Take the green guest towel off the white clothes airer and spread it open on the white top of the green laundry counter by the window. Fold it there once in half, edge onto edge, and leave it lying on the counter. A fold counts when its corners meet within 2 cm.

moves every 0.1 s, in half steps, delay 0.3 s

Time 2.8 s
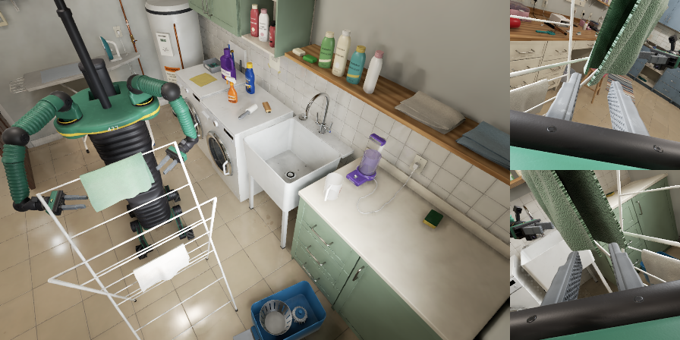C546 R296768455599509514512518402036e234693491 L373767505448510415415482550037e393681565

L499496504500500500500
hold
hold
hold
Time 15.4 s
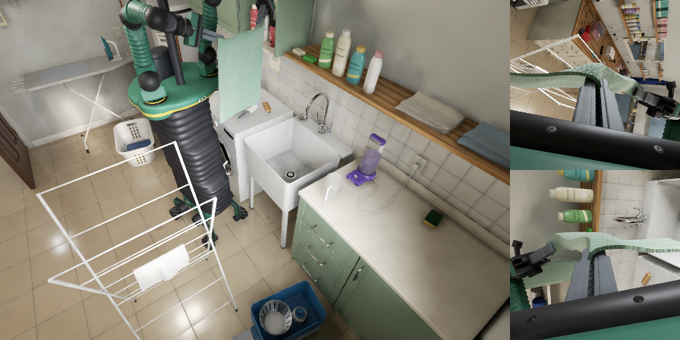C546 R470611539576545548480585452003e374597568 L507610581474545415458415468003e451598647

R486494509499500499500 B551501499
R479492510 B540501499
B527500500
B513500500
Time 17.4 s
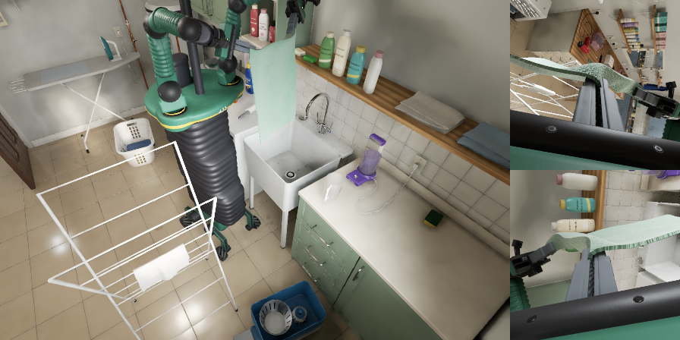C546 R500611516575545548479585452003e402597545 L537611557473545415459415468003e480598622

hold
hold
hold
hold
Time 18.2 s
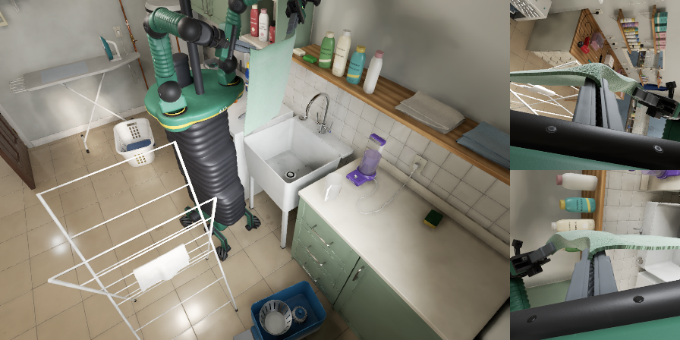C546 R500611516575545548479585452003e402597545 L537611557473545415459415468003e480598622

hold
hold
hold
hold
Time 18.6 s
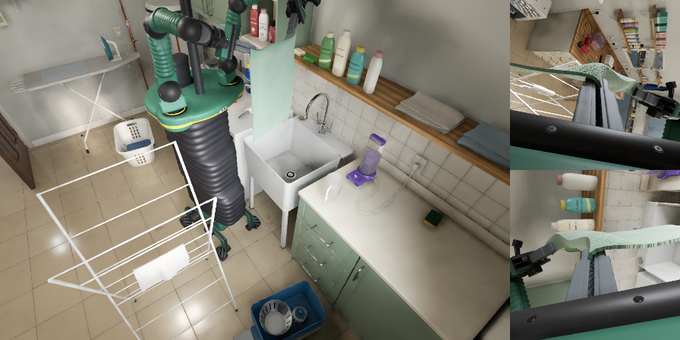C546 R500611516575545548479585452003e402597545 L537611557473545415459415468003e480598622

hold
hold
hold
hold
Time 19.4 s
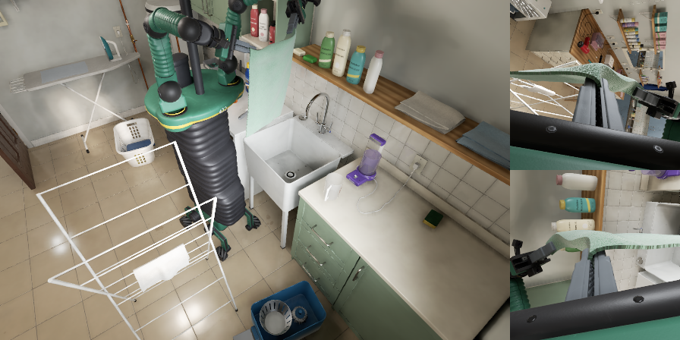C546 R500611516575545548479585452003e402597545 L537611557473545415459415468003e480598622

hold
hold
hold
hold
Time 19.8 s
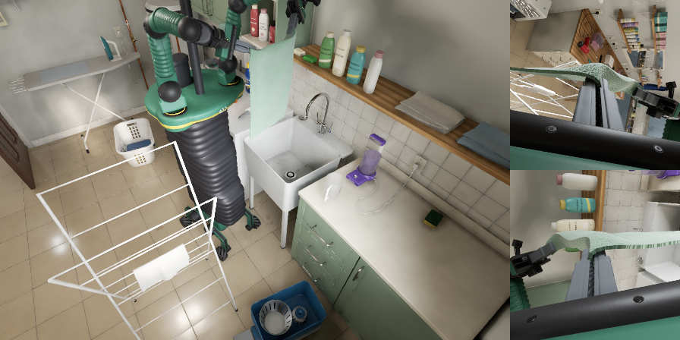C546 R500611516575545548479585452003e402597545 L537611557473545415459415468003e480598622

hold
hold
hold
hold
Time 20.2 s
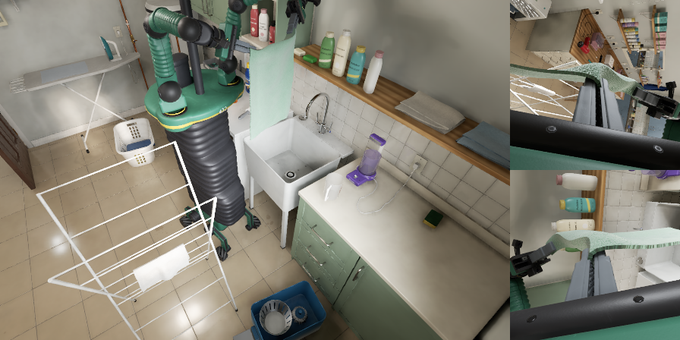C546 R500611516575545548479585452003e402597545 L537611557473545415459415468003e480598622

hold
hold
hold
hold
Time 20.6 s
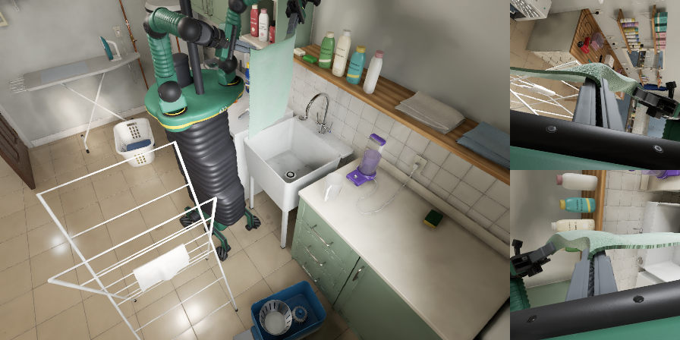C546 R500611516575545548479585452003e402597545 L537611557473545415459415468003e480598622

hold
hold
hold
hold
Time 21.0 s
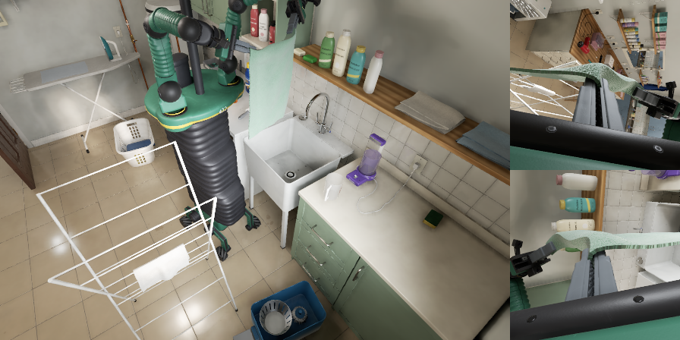C546 R500611516575545548479585452003e402597545 L537611557473545415459415468003e480598622

hold
hold
hold
B503500498
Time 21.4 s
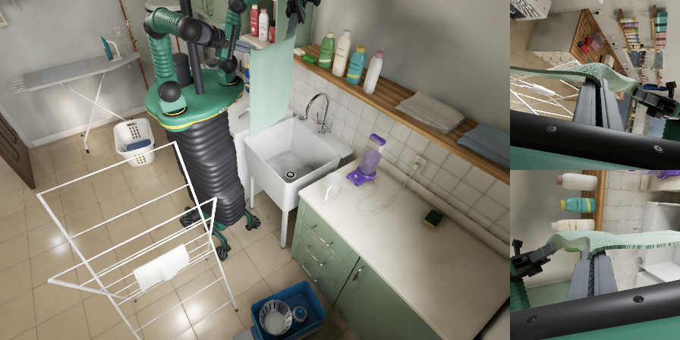C546 R500611516575545548479585452003e402597545 L537611557473545415459415468003e480598622

B514501492
B528502483
B541502476
B550502470
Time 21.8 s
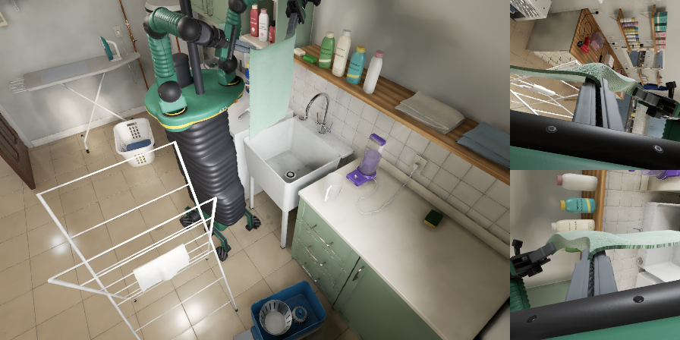C546 R500611516575545547479585452003e402597544 L537611556473545415459415468003e480598622

R518506481 B556503467
B558503466
B556502467
B548502471
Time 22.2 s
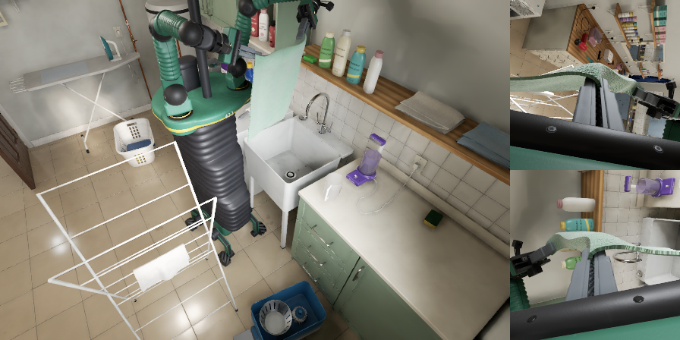C546 R507611498579545541475585454003e411597535 L548611536466545417456415471003e494598607

B537502478
B524501486
B511500493
B512501495
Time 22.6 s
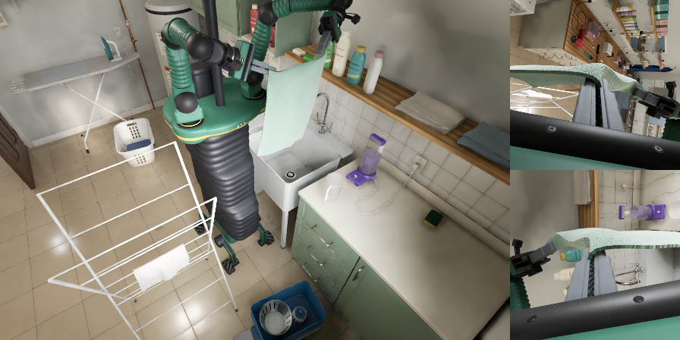C546 R517612473582546534471585457003e423597520 L561612506458545421455414475003e513598584

B525502490
B538503485
B543503483
B540503485
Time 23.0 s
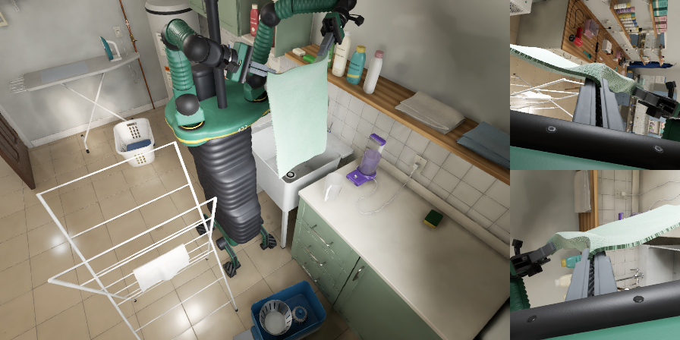C546 R516611469583545532470585457003e426597516 L561611501457545422453415477003e518598577

B529502489
B515501495
B511501499
B520502500
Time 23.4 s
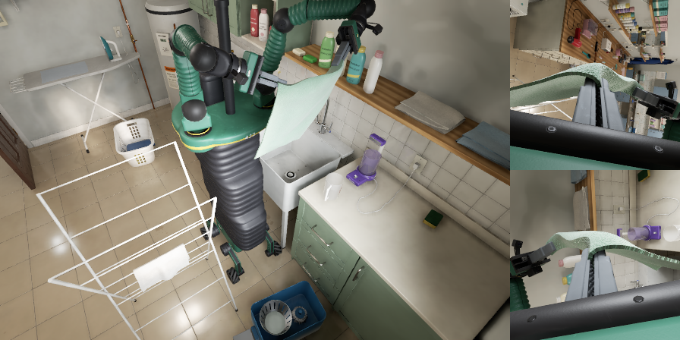C546 R526612449584546528467585459003e436597503 L572613479452545425453415478003e530598560

B533504500
B544505499
B552506499
B558506499
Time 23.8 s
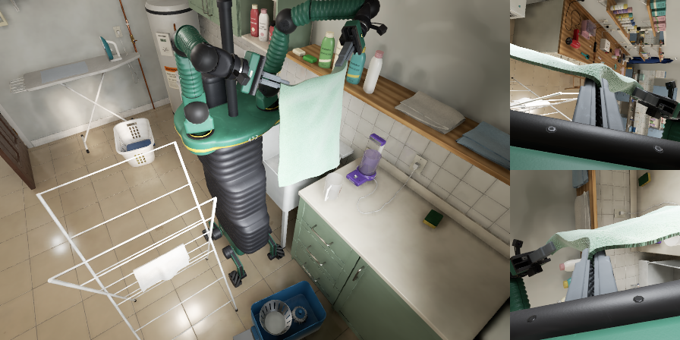C546 R525610448585545527468585458003e440597499 L572610479453545424452415480003e534598554

B561507499
B559507499
B553506499
B544504499
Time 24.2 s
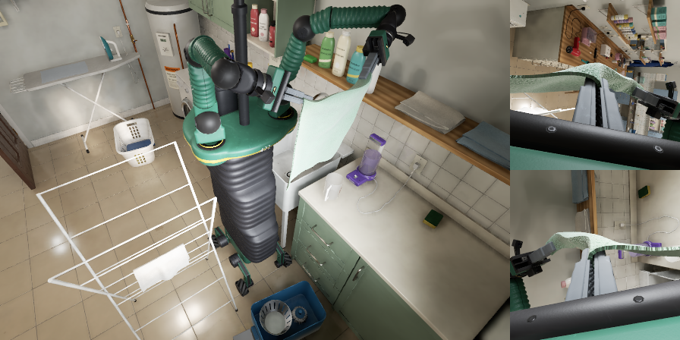C546 R544612424585545527467585459003e454597481 L591612454452545425453415479003e549599536

B532503499
B518502500
hold
hold
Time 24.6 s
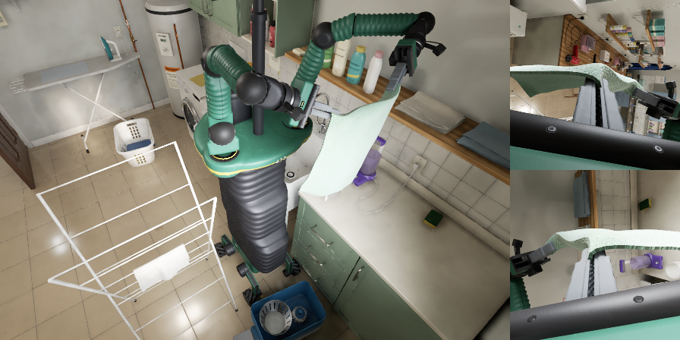C546 R558612409585546527467585459003e469597464 L605612439452545425453414479003e563598519

hold
hold
hold
hold
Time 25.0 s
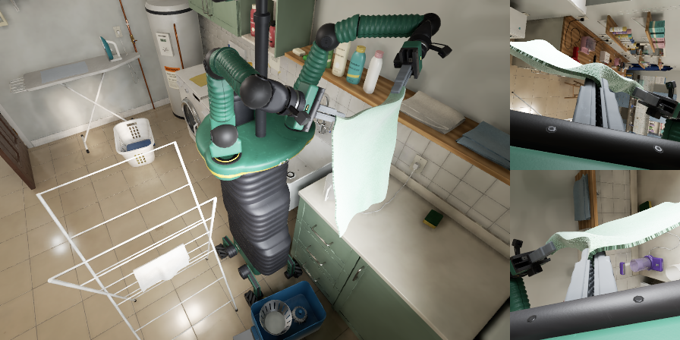C546 R559611407585545527467585459003e471597460 L606612437452545425452415479003e566598515

hold
hold
hold
hold
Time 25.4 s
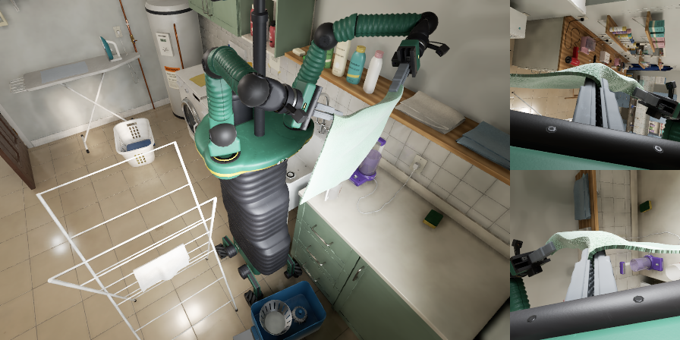C546 R558611407585545527467585459003e472597460 L605611437452545425452415479003e567598515

hold
hold
hold
hold
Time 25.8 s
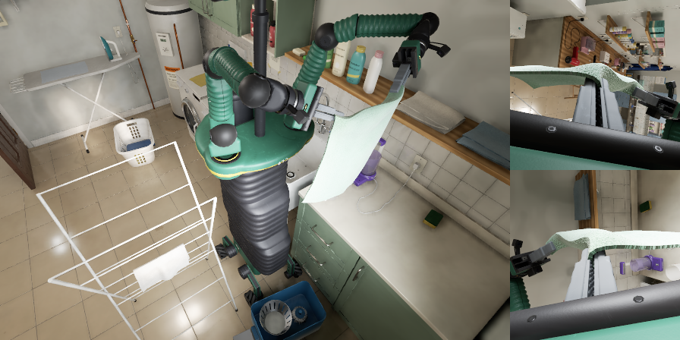C546 R559611407585545527467585459003e472597460 L605611437452545425452415479003e567598515

hold
hold
hold
hold
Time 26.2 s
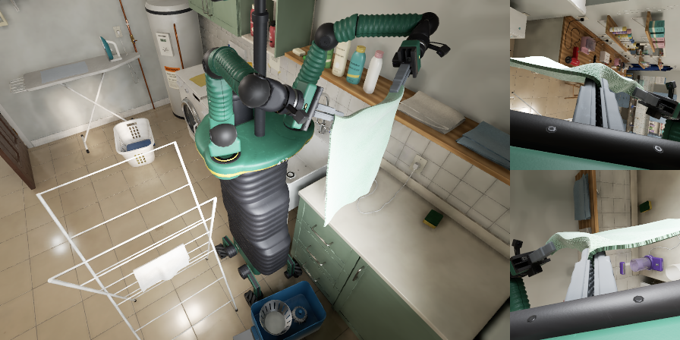C546 R559612407585545527467585459003e472597460 L605612437452545425452415479003e567598515

hold
hold
L497498500
hold
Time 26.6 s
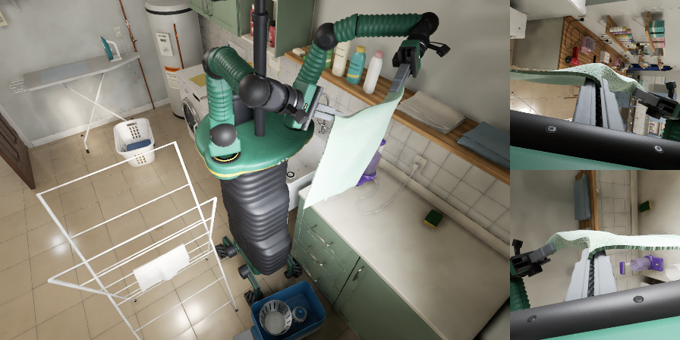C546 R559611407585545527467585459003e472597460 L605611437452545425452415479003e567598515

hold
hold
hold
hold
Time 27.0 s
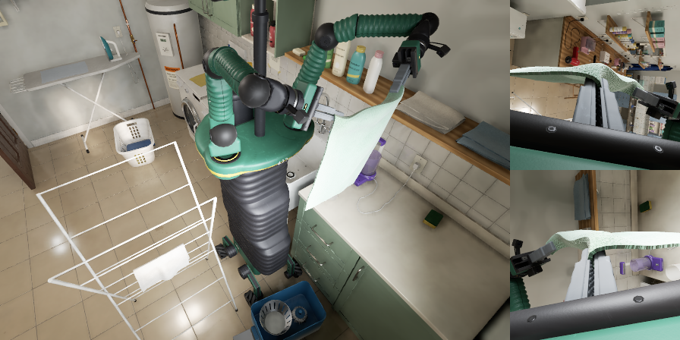C546 R559612407585545527467585459003e472597460 L605612437452545425452415479003e567598515

hold
hold
hold
hold
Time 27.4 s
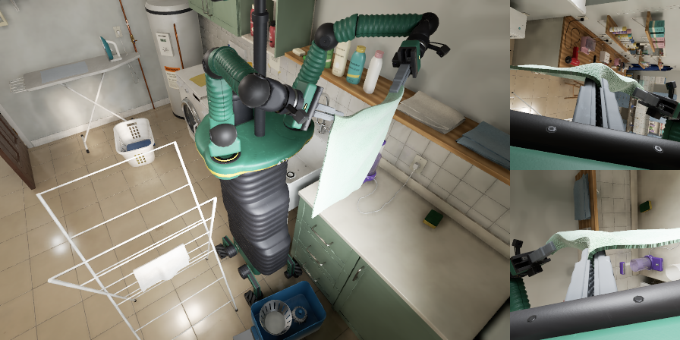C546 R559611407585545527467585459003e472597460 L605612437452545425452415479003e567598515

hold
hold
hold
hold
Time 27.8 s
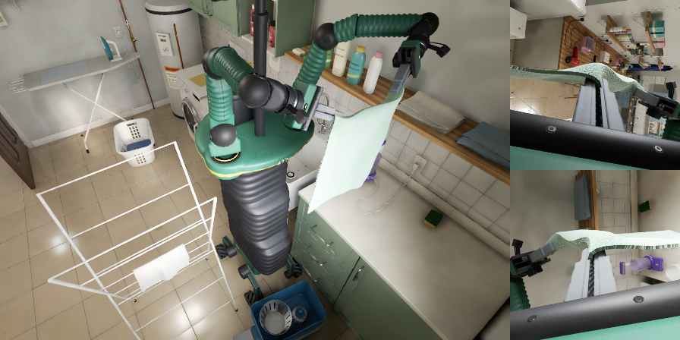C546 R559611407585545527467585459003e472597460 L605612437452545425452415479003e567598515

hold
hold
hold
hold
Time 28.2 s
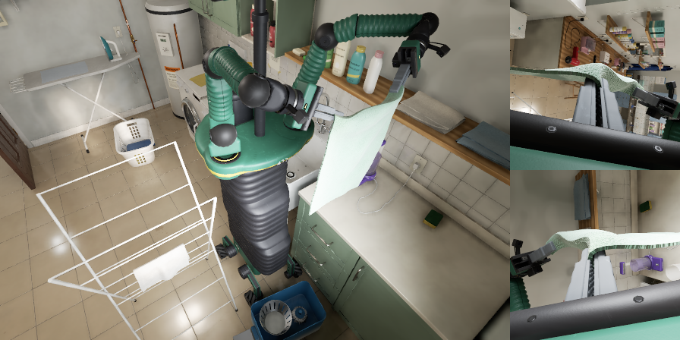C546 R559611407585545527467585459003e472597460 L605612437452545425452415479003e567598515

hold
hold
hold
hold
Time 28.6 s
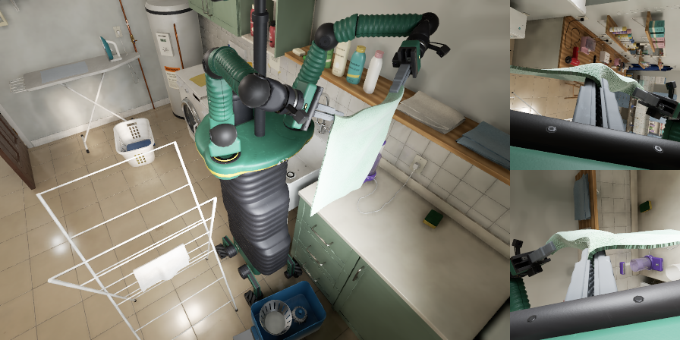C546 R559611407585545527467585459003e472597460 L605612437452545425452415479003e567598515

hold
hold
hold
hold
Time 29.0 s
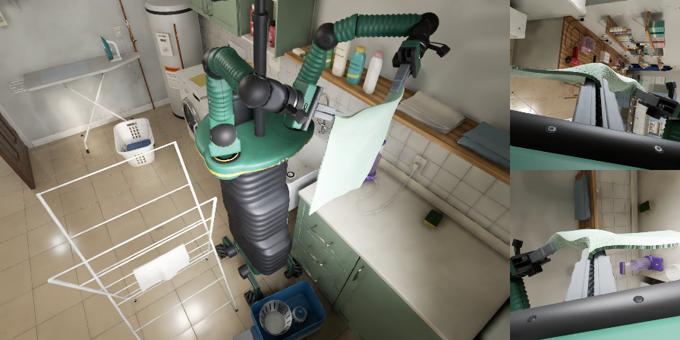C546 R559611407585545527467585459003e472597460 L605612437452545425452415479003e567598515

hold
hold
hold
hold
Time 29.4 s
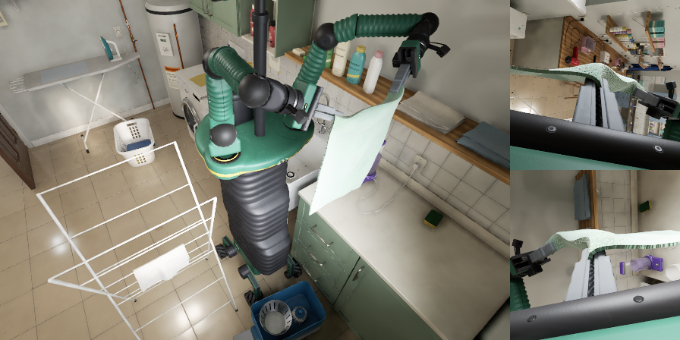C546 R559611407585545527467585459003e472597460 L605612437452545425452415479003e567598515

hold
hold
hold
hold
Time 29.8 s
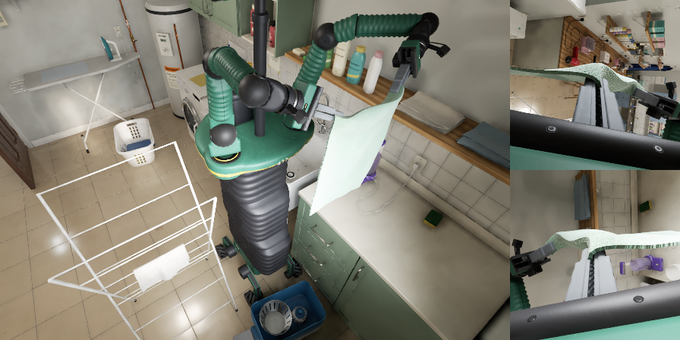C546 R559611407585545527467585459003e472597460 L605612437452545425452415479003e567598515

hold
hold
hold
hold
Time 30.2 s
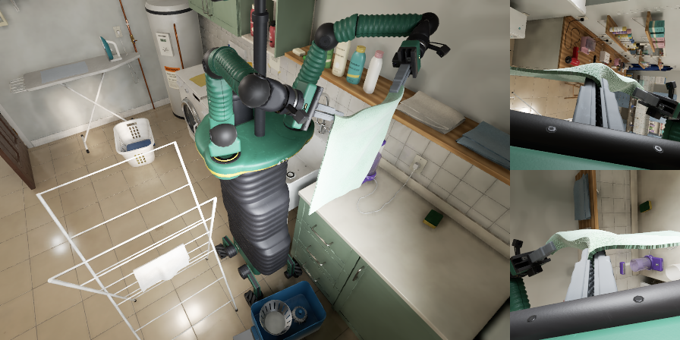C546 R559611407585545527467585459003e472597460 L605612437452545425452415479003e567598515

hold
hold
hold
R497498503
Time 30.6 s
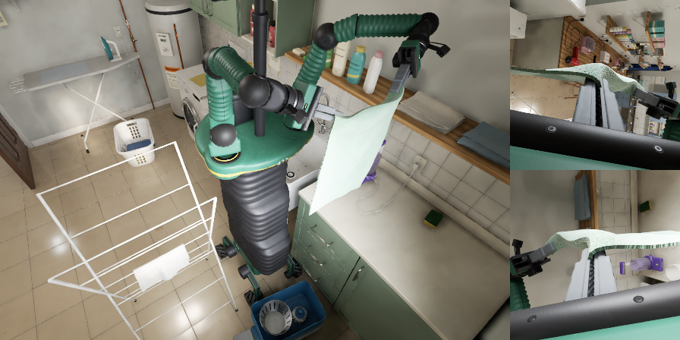C546 R559611407585545527467585459003e472597460 L605612437452545425452415479003e567598515

R497504503e500506497 L497502503e501506499
R497512503e501514496 L497510503e501516499
R496520502e501524496 L497520503e501524499
R496526502e501532496 L496528502e501532499
R497534500e501540496 L497536500e501540499
R497542500e501544499 L499542501e503544500
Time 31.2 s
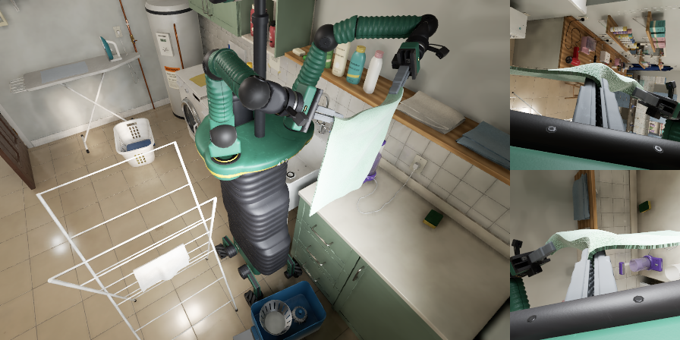C546 R559614407585545527467585459003e471598460 L605613437452545425452415479003e567600515

R497550503e500544500 L497548503e500544500
R497550503e500544500 L497550503e500544500
R496546502e500544500 L496546502e500544500
R496542504e501544499 L497540503e501544499
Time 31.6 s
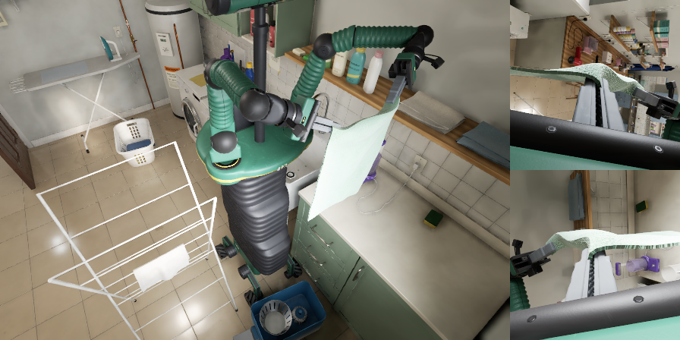C546 R559622407585545527468585459003e472606459 L605622437452545425452415479003e567607515

R496540502e501544499 L497538503e501544499
R496540502e500544497 L496540502e501544499
R497542503e500544497 L497542503e501544499
R496542502e501544499 L497542503e501544499
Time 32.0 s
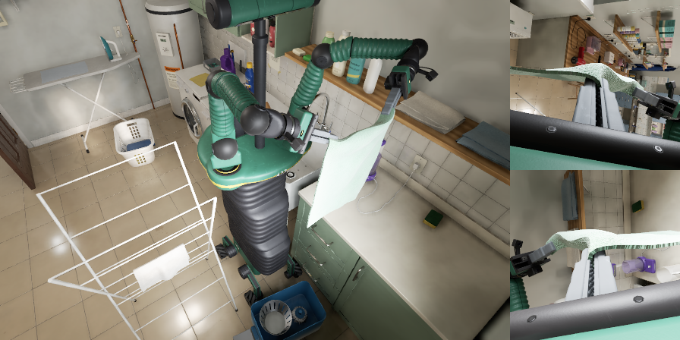C546 R559632407585545527467585459003e472615460 L605632437452545425452415479003e566616515

R497540503e501544499 L497540503e501544499
R497540503e500544497 L496542502e501544499
R496540502e500544497 L496540502e503544500
R496542502e501544499 L497540503e503544500
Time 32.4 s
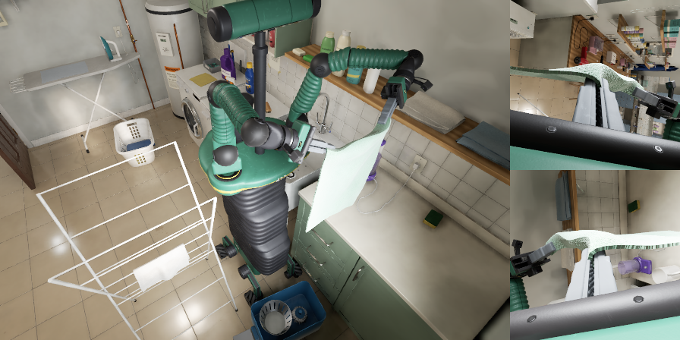C546 R559642407585545527468585459003e471624460 L605642437452545425452415479003e566626515

R497540503e501544499 L499540501e501544499
R497538503e501544496 L499538501e503544497
R497540500e500544497 L497540503e501544499
R497540500e500544497 L497538503e501544499
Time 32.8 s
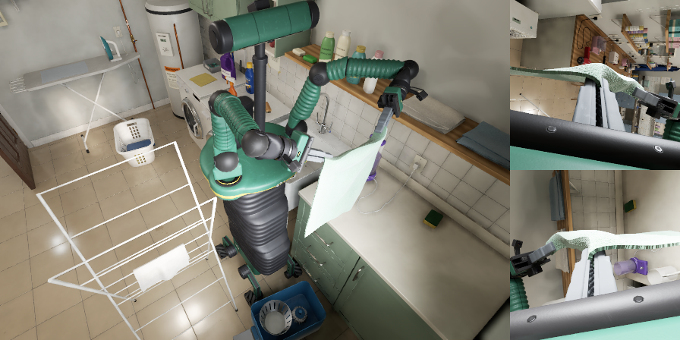C546 R559651407585545527468585459003e471633460 L605651437452545425452415479003e566635515

R496540502e501544499 L496540502e501544499
R497542503e501544499 L496542502e501544499
R497542503e501544499 L497542503e503544500
R496540502e500544497 L497540503e503544500
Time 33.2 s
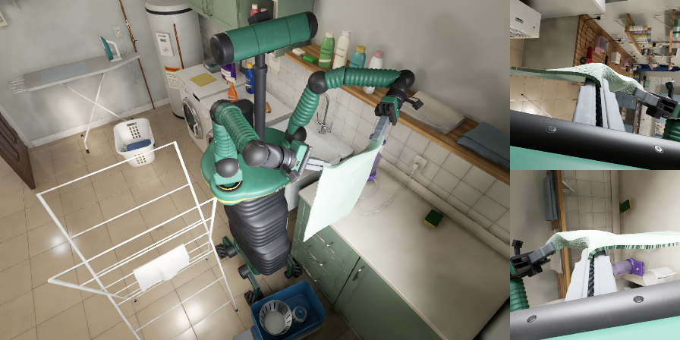C546 R559660407585545527467585459003e471642460 L605660437452545425452415479003e566644515

R497538503e500544497 L499538501e501544499
R496540502e501544499 L497540500e501544499
R497542503e501544499 L496540502e501544499
R497542503e501544499 L497542503e501544499
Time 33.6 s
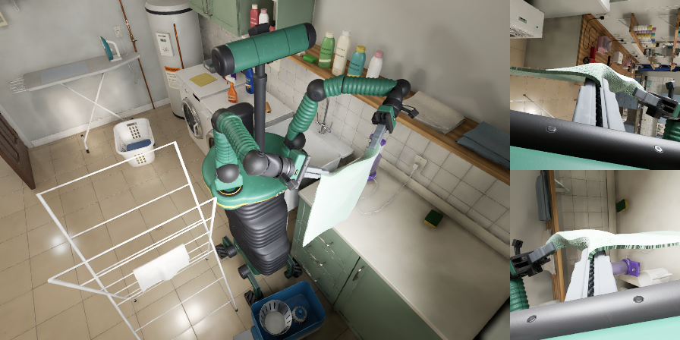C546 R559669407585545527467585459003e472652460 L605669437452545425452415479003e566653515

R497540500e500544497 L497540503e501544499
R497540503e500544497 L497540503e503544500
R497538500e500544497 L499538501e503544500
R496532502e501544496 L499532501e503544497
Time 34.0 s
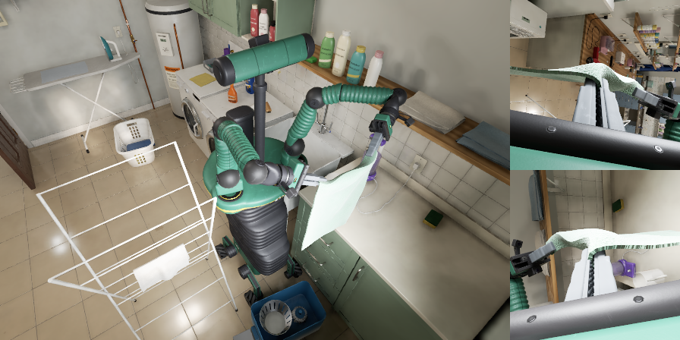C546 R559678407585545527468585459003e472661460 L605678437452545425452415479003e566662515

R496526502e501540496 L496524502e504542496
R497518503e503528497 L496516502e503528497
R499508501e501514499 L497508503e503514500
L497502503
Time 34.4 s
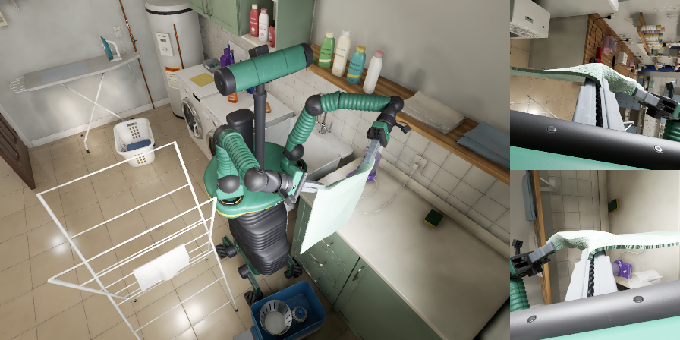C546 R559686407585545527467585459003e471670460 L605686437452545425452415479003e567671515

hold
hold
hold
hold
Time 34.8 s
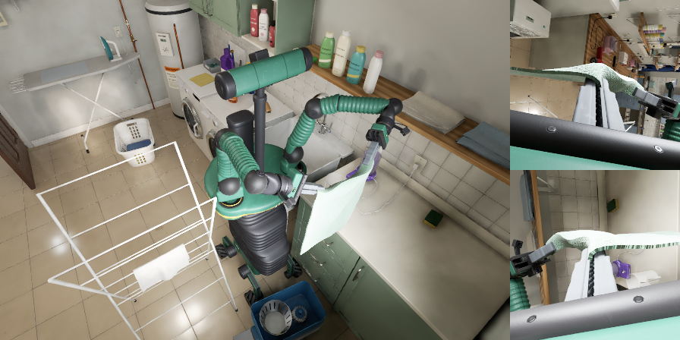C546 R559688407585545527467585459003e472674459 L605688437452545425452415479003e567675515

hold
hold
hold
hold
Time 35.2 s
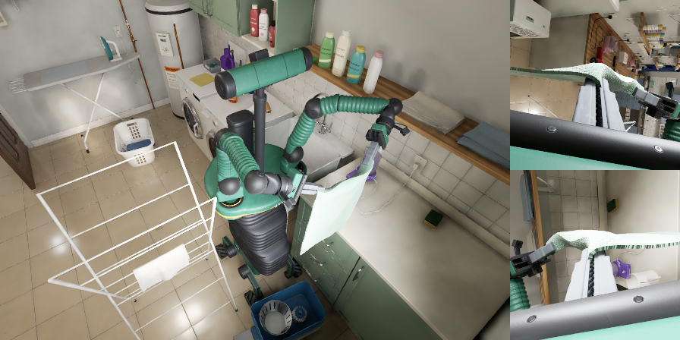C546 R559688407585545527467585459003e472674459 L605688437452545425452415479003e567675515

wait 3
R531508496506506500500 L530506495497486506500
R565516490511512500500 L563514488496472510500
R582522486513514498500e528504482 L583520485496464513500
R583520485513516498500e529506484 L587522486495464514500
R586520488513516498500 L586520488495464514500
R580520485513518498500 L583518488496462513500
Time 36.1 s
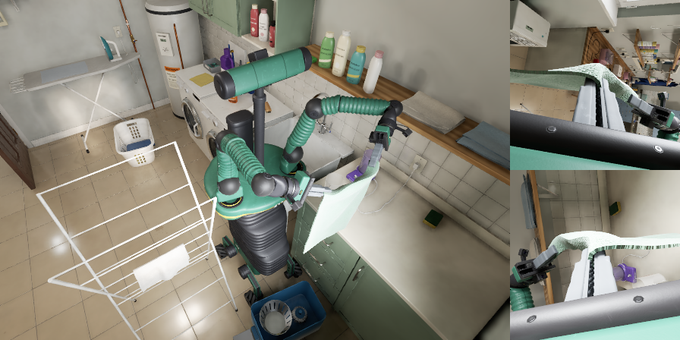C546 R567690405586544525466587465003e473674457 L613690435459542419459412475003e568676515

R579520484511516497500 L582518489496462513500
R577520482511516497500 L582518489496462513500
R580520482513518498500 L585518489496462513500
R582520481513520498500 L587520489495460511500
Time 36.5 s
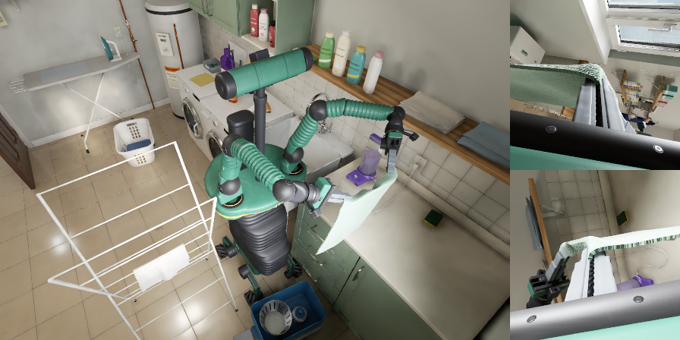C546 R585695402589541521464590477003e479676453 L631695431476536410476408469003e571677513

R584520481510520495500 L593520492493460510500
R587520481508522494500 L596520492492460509500
R590522481507524490500 L597520490490460505500
R590522481504524487500 L597522490489462500500
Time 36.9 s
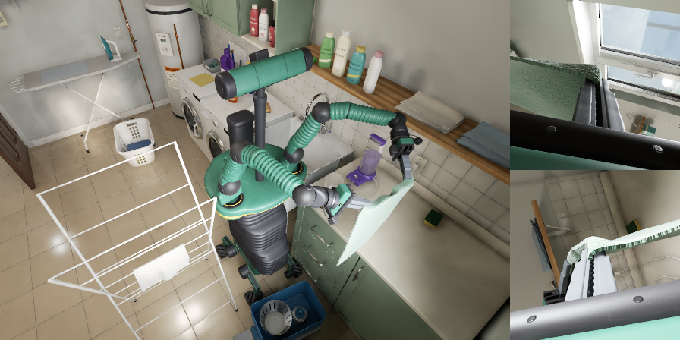C546 R603700399591539515463592489003e487679447 L649700428496532405493405468004e574678512

R590522481501526487500 L597520490487464499500
R590520481500526486500 L597520493487466496500
R589520482498528484500 L597520493486466495500
R589520482498528482500 L597518493487466493500
